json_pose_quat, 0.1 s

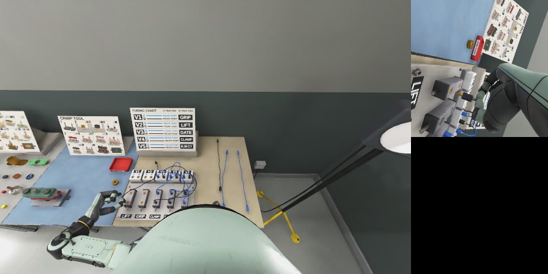R 364 444 117, 51 -75 -41, 82 57 -1, 0, tips 23 46 130, 26 62 131, 8 54 75, -14 52 67. Base. Head 0 49. Camera 108 0 903, 66 0 -75, 0 -100 0
{"arm": {"position": [0.364, 0.444, 0.117], "rotation": [0.478, 0.390, 0.744, -0.256], "gripper": 0.000, "thumb": [0.023, 0.046, 0.130], "index": [0.026, 0.062, 0.131], "middle": [0.008, 0.054, 0.075], "ring": [-0.014, 0.052, 0.067]}, "base": [0.000, 0.000, 0.000], "head": [0.001, 0.851]}

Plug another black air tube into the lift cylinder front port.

{"arm": {"position": [0.367, 0.443, 0.114], "gripper": 0.001, "thumb": [0.024, 0.058, 0.123], "index": [0.027, 0.050, 0.123]}}
